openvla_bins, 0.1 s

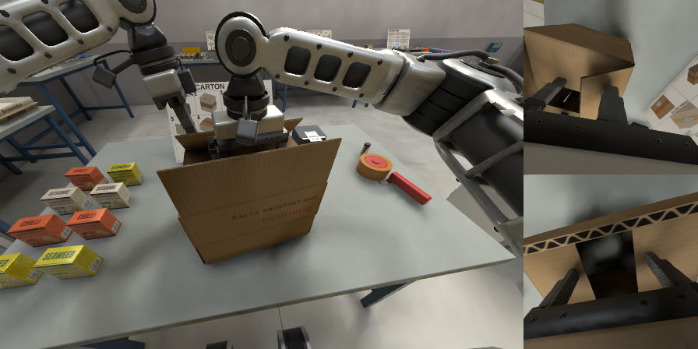R -23 -8 359, 0 74 67, -96 20 -21, 110. L -152 -91 382, 19 75 63, -29 -57 77, 0. Base. Head -8 42. Camera 452, 0 -74 -67

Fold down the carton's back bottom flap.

129 120 120 129 128 129 255 130 139 130 127 129 127 0 128 128 128 128 128
